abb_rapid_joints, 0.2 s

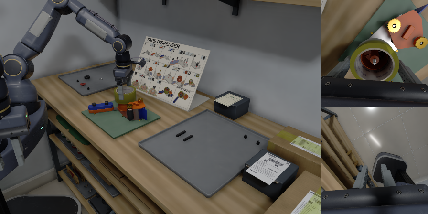R joints -67 17 -104 103 0 69 34, 336 -400 230, 0 0 -100, -94 -34 0, 30. L joints 11 35 15 92 -33 60 7, 503 244 97, 0 0 -100, -20 -98 0, 101. Torso joints 481. Base. Camera 664 -846 607, 0 88 -47, 100 0 0
T_ROB_R: MoveAbsJ [-67.2,16.7,-104.3,103.2,0.2,68.7,34.0], vmax, fine, tool0;
T_ROB_R: g_MoveTo 29.8;
T_ROB_L: MoveAbsJ [11.4,34.6,14.6,91.6,-33.2,59.7,7.4], vmax, fine, tool0;
T_ROB_L: g_MoveTo 101.4;
Set_torso [480.5];
Set_base [0.0,0.0,0.0];

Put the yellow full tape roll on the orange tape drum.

T_ROB_L: MoveAbsJ [11.5,34.6,14.5,91.9,-33.3,59.5,7.5], vmax, fine, tool0;
T_ROB_L: g_MoveTo 89.5;
Set_base [0.0,0.1,0.0];
